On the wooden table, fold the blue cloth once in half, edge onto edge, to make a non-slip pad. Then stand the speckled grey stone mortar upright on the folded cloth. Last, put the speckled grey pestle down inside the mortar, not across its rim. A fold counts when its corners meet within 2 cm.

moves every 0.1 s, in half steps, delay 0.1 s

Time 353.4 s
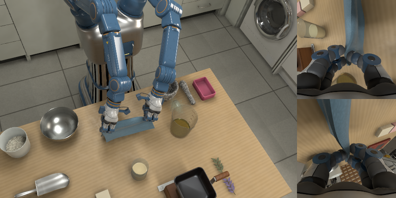C558 R478779386473584452530460413002t500488611i516514615m485512615e472698477 L525780402473584453470540587001t500512611i514488615m484489613e542712501

hold
R495502513498500500500 L497502514498500500500
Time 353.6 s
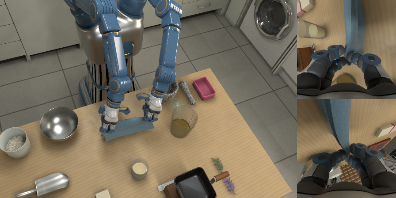C558 R478779386473584452530460413002t500488611i516514615m485512615e472698477 L525780402473584453470540587001t500512611i514488615m484489613e542712501

R492508529496500497500 L493506527496500497500
R490512541495500497500 L488510540495500497500
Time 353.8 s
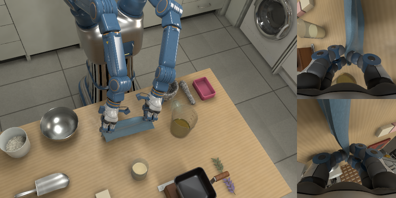C558 R477780387473583452529460413002t500488611i516514615m485512615e472697477 L524780403473583452470540587001t500512611i514488615m484489613e543710502

R485518546495500497500 L485516546495500497500
R484526548494500499500 L487524546495500497500
